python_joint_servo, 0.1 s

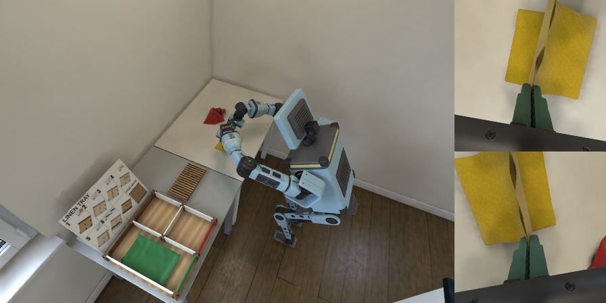R joints 125 15 -73 65 78 -92 -43, 675 -84 898, 20 12 -97, 98 0 20, 2. L joints 138 15 -100 63 -73 71 -45, 678 53 897, 19 -26 -95, -98 0 -20, 2. Torso joints 280. Base. Camera 174 1105 2191, 26 -59 -77, -89 -45 4
right.servo_j([2.176, 0.265, -1.269, 1.131, 1.364, -1.614, -0.751])
right.gripper.move(0.002)
left.servo_j([2.414, 0.267, -1.745, 1.106, -1.282, 1.243, -0.784])
left.gripper.move(0.002)
torso.move(0.280)
base.move(0.000, 0.000, 0.000)

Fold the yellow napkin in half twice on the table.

right.servo_j([2.172, 0.221, -1.271, 1.015, 1.362, -1.600, -0.820])
right.gripper.move(0.000)
left.servo_j([2.381, 0.215, -1.736, 0.977, -1.262, 1.275, -0.858])
left.gripper.move(0.001)
